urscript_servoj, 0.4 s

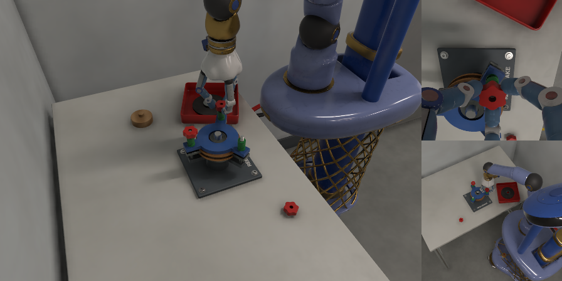R joints -27 10 -5 111 1 59 -131, 424 149 146, 0 0 -100, -88 47 0, 26, tips 0 -20 146, 20 9 146, -18 11 146. Torso joints 498. Camera 673 758 647, -25 -68 -69, -94 35 -1
servoj([-0.4671, 0.1807, -0.0896, 1.9304, 0.0188, 1.0283, -2.2813])
rq_move(208)
set_thumb([0.000, -0.020, 0.146])
set_index([0.020, 0.009, 0.146])
set_middle([-0.018, 0.011, 0.146])
set_torso([0.498])

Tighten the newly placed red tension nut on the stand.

servoj([-0.6133, 0.1851, -0.2506, 1.9298, 0.0498, 1.0310, -1.3655])
rq_move(236)
set_thumb([0.000, -0.008, 0.141])
set_index([0.002, 0.002, 0.138])
set_middle([-0.004, 0.002, 0.138])
